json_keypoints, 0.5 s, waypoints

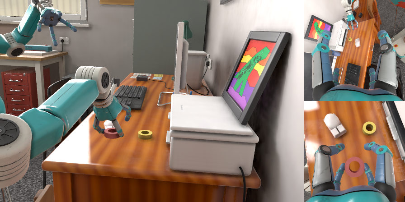R 421 -353 82, 52 32 -79, -11 -89 -44, 66, tips 0 -39 123, 39 0 123, 0 41 124, -41 0 124. L 420 91 360, -1 -83 -55, -100 3 -2, 126, tips 0 73 123, 73 0 123, 0 -73 123, -73 0 123. Camera 5 -1009 384, 63 73 -28, 76 -64 4
{"right": {"points": [358.1, -391.4, 176.0, 425.8, -314.0, 100.5, 416.3, -391.0, 62.5], "thumb": [0.0, -38.7, 123.0], "index": [38.5, 0.0, 123.1], "middle": [0.0, 41.1, 124.0], "ring": [-40.7, 0.0, 123.6]}, "left": {"points": [421.5, 191.4, 426.1, 347.0, 93.0, 358.8, 493.0, 89.3, 361.2], "thumb": [0.0, 72.7, 123.1], "index": [72.8, 0.0, 123.1], "middle": [0.0, -72.8, 123.1], "ring": [-72.8, 0.0, 123.1]}}

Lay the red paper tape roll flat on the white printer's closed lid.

{"right": {"points": [368.9, -396.5, 211.8, 435.7, -325.6, 133.1, 427.9, -389.4, 101.6], "thumb": [0.0, -38.3, 123.3], "index": [38.8, 0.0, 123.7], "middle": [0.0, 34.1, 123.0], "ring": [-33.6, 0.0, 122.6]}, "left": {"points": [421.3, 191.4, 426.2, 346.8, 93.1, 358.9, 492.9, 89.3, 361.4]}}
